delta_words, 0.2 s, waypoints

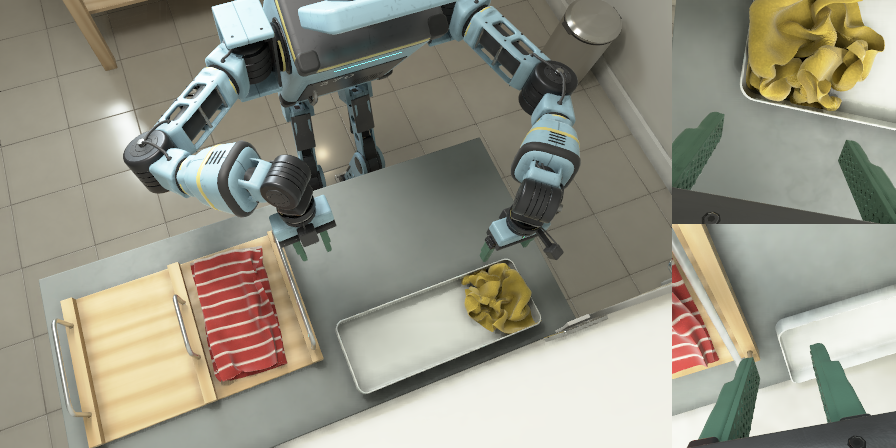R -3 972 310, 24 93 -27, 92 -14 36, 41. L 418 1061 346, 5 99 -13, -94 0 -35, 90. Base. Camera 1205, 4 94 35, 100 -4 0

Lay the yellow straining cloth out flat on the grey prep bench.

L left 2 down 12 near 11 tipnear 2 cw 1 tipright 2 close 6 B500500500
